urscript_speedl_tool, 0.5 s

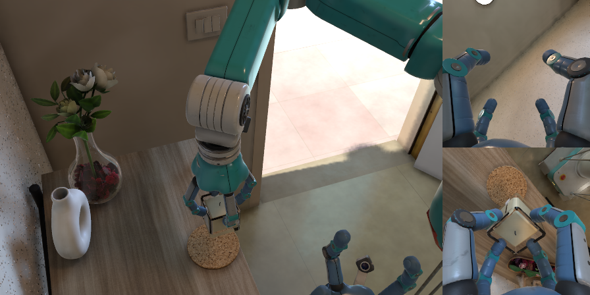R -3 609 447, 1 100 0, 35 -1 -94, 48, tips 0 -31 122, 31 0 122, 0 30 122, -30 0 122. L 143 424 218, 0 -100 0, -32 0 95, 84, tips 0 49 123, 48 0 123, 0 -48 123, -48 0 123. Camera 774, 0 73 69, 100 0 0

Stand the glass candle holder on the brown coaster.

speedl(in_tool([-0.007, -0.043, 0.175, 0.00, 0.00, 0.00]), a=5) # right
rq_move(189) # right
set_thumb([0.000, 0.000, 0.000]) # right
set_index([0.000, 0.000, 0.000]) # right
set_middle([0.000, 0.000, 0.000]) # right
set_ring([0.000, 0.000, 0.000]) # right
speedl(in_tool([0.000, 0.000, 0.000, 0.00, 0.00, 0.00]), a=5) # left
rq_move(85) # left
set_thumb([0.000, 0.000, 0.000]) # left
set_index([0.000, 0.000, 0.000]) # left
set_middle([0.000, 0.000, 0.000]) # left
set_ring([0.000, 0.000, 0.000]) # left
